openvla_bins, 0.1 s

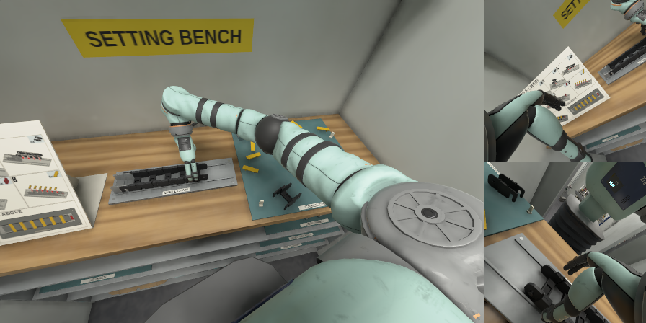R -157 20 591, -3 61 79, 19 78 -59, 70, tips 12 -2 104, 18 81 105, 4 81 105. L -446 155 204, -4 63 78, 49 69 -53, 81, tips 13 10 103, 18 -89 104, 3 -90 105. Base. Head -29 47. Camera 540, 4 -62 -78

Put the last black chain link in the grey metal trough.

138 119 122 129 125 124 224 128 129 128 128 128 128 128 128 128 128 128 128 128 128 128 255 128 128 128 128 128 128 128 128 128 128 128 128 128 128
